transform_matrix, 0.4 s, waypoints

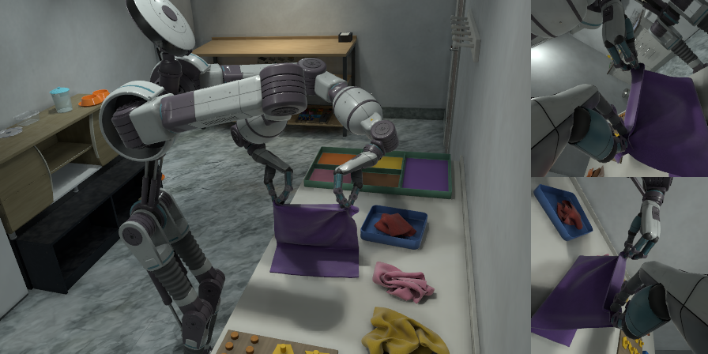R 417 -83 231, 0 -54 -84, 98 -15 10, 0, tips 24 52 152, 34 72 155, 5 68 153. L 651 -91 230, 0 -53 -85, 87 42 -27, 0, tips 23 -51 152, 31 -72 155, 5 -68 154. Base. Camera 716 -1452 1024, -21 87 -45, 98 20 -7
right matrix: 0.176 0.984 0.001 0.417 0.830 -0.148 -0.538 -0.083 -0.530 0.096 -0.843 0.231; gripper: 0.000; thumb: 0.024 0.052 0.152; index: 0.034 0.072 0.155; middle: 0.005 0.068 0.153
left matrix: -0.499 0.866 -0.002 0.651 0.733 0.421 -0.534 -0.091 -0.461 -0.268 -0.846 0.230; gripper: 0.000; thumb: 0.023 -0.051 0.152; index: 0.031 -0.072 0.155; middle: 0.005 -0.068 0.154
base: 0.000 0.000 0.000

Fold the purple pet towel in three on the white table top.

right matrix: 0.177 0.984 0.002 0.415 0.826 -0.147 -0.544 -0.100 -0.535 0.097 -0.839 0.218; thumb: 0.025 0.077 0.140; index: 0.029 0.049 0.145; middle: 0.006 0.061 0.150
left matrix: -0.497 0.868 0.005 0.651 0.729 0.420 -0.541 -0.109 -0.471 -0.265 -0.841 0.217; thumb: 0.025 -0.077 0.140; index: 0.029 -0.049 0.146; middle: 0.006 -0.059 0.150
